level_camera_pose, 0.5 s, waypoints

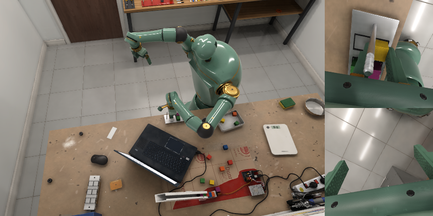R -130 1014 1031, 25 96 13, 76 -12 -64, 110. L 65 1236 711, 0 100 0, -15 0 99, 24. Base. Camera 2036, 0 85 53, 100 0 0
R467753508525596513576488436110 L516809428500600500485500599024 B500500500

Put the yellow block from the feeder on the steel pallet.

L516810428500600500484500599039
